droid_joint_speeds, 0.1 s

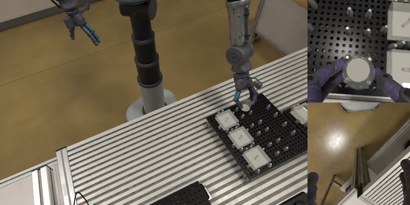R joints 141 3 39 97 -32 -56 -40, 326 -42 257, 0 0 -100, 0 100 0, 83, tips 0 -50 96, 8 49 97, -8 49 97. L joints 125 47 -22 89 14 5 69, 304 507 90, 34 35 -87, 71 -71 0, 25, tips 0 19 96, 8 -18 97, -8 -18 97. Torso joints 429. Camera 777 429 679, -52 -29 -80, -36 93 -10

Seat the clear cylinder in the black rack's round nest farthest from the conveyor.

[0.00, 0.00, 0.00, 0.00, 0.00, 0.00, 0.00, 0.00, 0.000, 0.000, 0.000, 0.000, 0.000, 0.000, 0.000, 0.000, 0.000, -0.13, 0.02, 0.08, -0.10, 0.01, -0.05, 0.00, 0.88, 0.000, 0.000, 0.000, 0.000, 0.000, 0.000, 0.000, 0.000, 0.000, 0.000]
